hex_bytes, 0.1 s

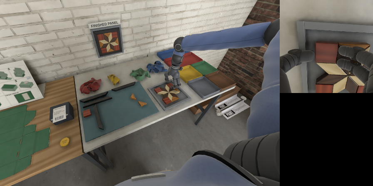R 260 705 726, 0 100 0, 45 0 -89, 48, tips 0 -36 159, 15 34 160, -15 35 161. Camera 1533, 0 75 67, 100 0 0

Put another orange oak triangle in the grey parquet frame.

7E08047727FE7FF80FAEC800800800800800800800800800
